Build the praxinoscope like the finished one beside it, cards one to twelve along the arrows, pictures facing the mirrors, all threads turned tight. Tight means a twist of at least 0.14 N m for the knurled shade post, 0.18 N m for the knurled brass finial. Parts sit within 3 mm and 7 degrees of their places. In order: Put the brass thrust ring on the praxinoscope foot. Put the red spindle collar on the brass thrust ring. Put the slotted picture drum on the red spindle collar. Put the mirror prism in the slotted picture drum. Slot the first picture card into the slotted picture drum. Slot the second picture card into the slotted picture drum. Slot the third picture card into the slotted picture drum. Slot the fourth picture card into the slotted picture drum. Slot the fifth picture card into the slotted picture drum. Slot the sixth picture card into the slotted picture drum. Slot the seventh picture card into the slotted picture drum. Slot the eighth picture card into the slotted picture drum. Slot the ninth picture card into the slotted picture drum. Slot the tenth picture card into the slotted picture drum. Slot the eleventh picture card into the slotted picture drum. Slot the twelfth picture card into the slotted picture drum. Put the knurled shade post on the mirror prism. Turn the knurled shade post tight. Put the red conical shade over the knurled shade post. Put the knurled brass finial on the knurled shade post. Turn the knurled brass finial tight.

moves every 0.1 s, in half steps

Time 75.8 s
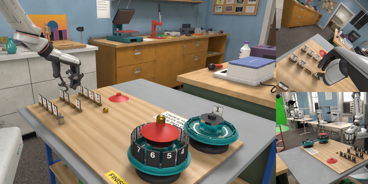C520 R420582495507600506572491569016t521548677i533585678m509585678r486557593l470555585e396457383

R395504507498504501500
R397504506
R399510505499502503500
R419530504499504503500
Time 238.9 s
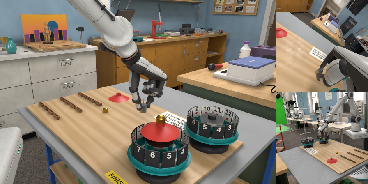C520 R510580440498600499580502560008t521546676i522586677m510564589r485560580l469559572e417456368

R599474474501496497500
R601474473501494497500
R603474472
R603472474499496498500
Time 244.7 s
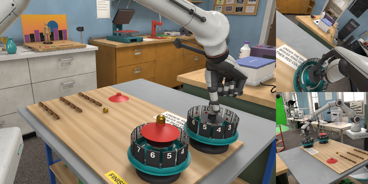C520 R567574427498600500575501567000t504553676i539580677m510563597r486559586l469558577e454477371

Rt509511499i494489497
Rt509505500i495492498m500500501r500500501
Rt509504499i496493497l501500501
Rt509504499i495493497r500500501
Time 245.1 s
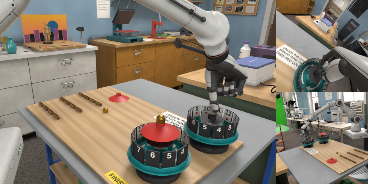C520 R567574427498600500574501567000t508553676i536581678m510563598r486559588l469558579e454477371

Rt510505498i494493496
Rt511506498i494493497m500500501
Rt512507497i494493496
Rt512508497i494492497
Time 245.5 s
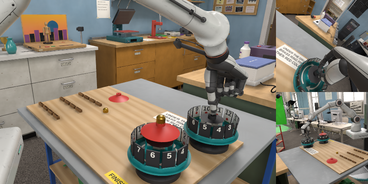C520 R568574427498600500574501567004t514548676i528585678m510563598r486559588l469558579e454477371

Rt511509497i494491497
Rt509510497
Rt504499500i498501500
Rt502496500i500505500
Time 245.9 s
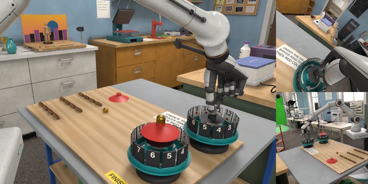C520 R568574427498600500575501567009t520545677i522587678m510563599r486559588l469558579e454477371

Rt500496500
Rt495498499i504503499
Rt488502500i510499500
Rt485506500i515494500
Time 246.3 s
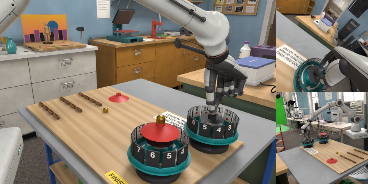C520 R567574427498600500575501567012t512543676i530590678m510563599r486559588l469558579e454477371

Rt487508500i513492500
Rt495509499i506492499
Rt503510499i498491498
Rt508511499i494489498
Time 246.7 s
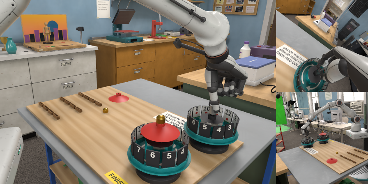C520 R567574427498600500575501567000t505554676i538580677m510563599r486559588l469558579e454477371

Rt509506500
Rt509505500i495493498
Rt510505499i495493497
Rt510505498i494494496
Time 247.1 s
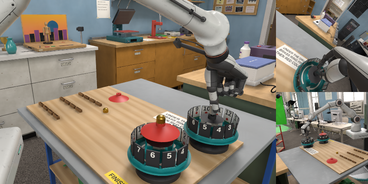C520 R567573427498600500575501567000t507552676i535582678m510563599r486559588l469558579e454477371

Rt512506498i494493496
Rt512507498i493493497
Rt513507498i494492497
Rt512508497i495491497
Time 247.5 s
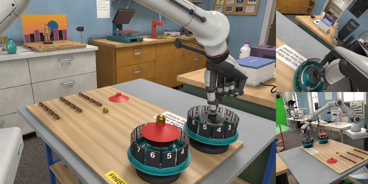C520 R568574427498600500575501567006t516547677i526586678m510563599r486559588l469558579e454477371

Ri496490497
Rt504499499i497500499
Rt502497500i499503500
Rt501495500i500505500
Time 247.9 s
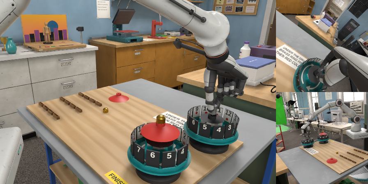C520 R567574427498600500575501567010t521544676i522588678m510563599r486559588l469558579e454477371

Rt498497500i503503500
Rt490500500i508500500
Rt485505500i514496500
Rt485508500i514492500
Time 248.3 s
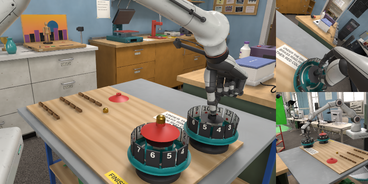C520 R567574427498600500575501567009t508545677i535588678m510563599r486559588l469558579e454477371

Rt491509499i508492499
Rt500509499i500491498
Rt507510499i495490498
Rt509510499i494489498
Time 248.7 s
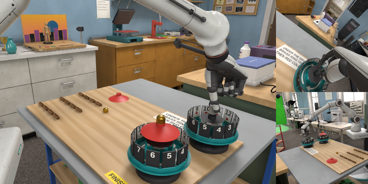C520 R567574427498600500575501567000t506555676i537579677m510563599r486559588l469558579e454477371

Rt509505500i496493498
Ri496494497
Rt510504499i495494497
Rt511505498i494494497
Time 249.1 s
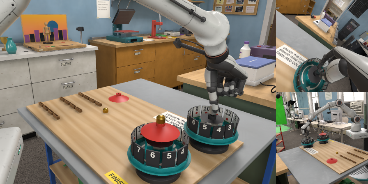C520 R567574427498600500574501567000t509552676i534582678m510563599r486559588l469558579e454477371

Rt511505498i493493497
Rt512507497i494493496
Rt512508497i494492496
Rt511510497i495491497
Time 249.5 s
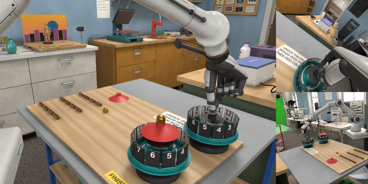C520 R568574427498600500575501567006t517547676i525586677m510563599r486559588l469558579e454477371

hold
Rt503498500i498502500
Rt501495500i499505500
Rt500495500i501505500
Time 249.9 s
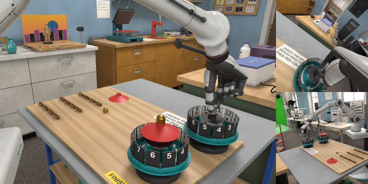C520 R567574427498600500575501567012t520543677i522589678m510563599r486559588l469558579e454477371

Rt494498500i506502500
Rt487503500i512498500
Rt484508500i515493500
Rt488509500i511491500
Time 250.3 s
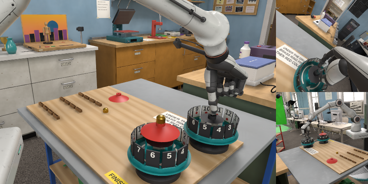C520 R567574427498600500574501567007t505546677i537586678m510563599r486559588l469558579e454477371

Rt497509499i504491499
Rt505510499i497490498
Rt509511498i494489497
Rt509506500i494492498
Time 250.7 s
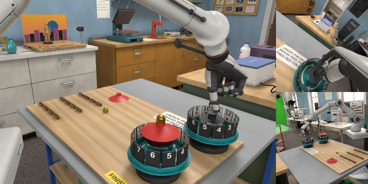C520 R567574427498600500575501567000t506554676i537580678m510563599r486559588l469558579e454477371

Rt509505499
Rt510505499i495493497
Rt511505498i495493496
Rt512506498i494493496
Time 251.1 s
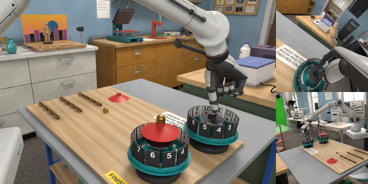C520 R568574427498600500574501567001t509551676i533583678m510563599r486559588l469558579e454477371

Rt512506497i493492496
Rt512508497i493491496
Rt511509497i495490496
Rt509510497i497490497
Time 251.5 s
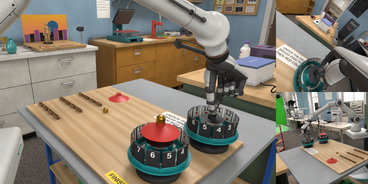C520 R568574427498600500575501567006t519547676i524586677m510563599r486559588l469558579e454477371

Rt503499500i497501500
Rt501496500i498504500
Rt500495500i500505500
Rt496497500i504503500
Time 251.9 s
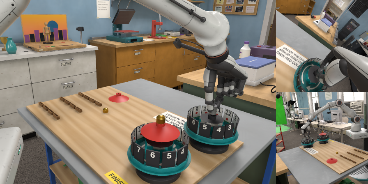C520 R567574427498600500575501567013t521542676i523590678m510563599r486559588l469558579e454477371

Rt490501500i510500500
Rt485506500i514495500
Rt485509500i513492500
Rt493509500i507492500
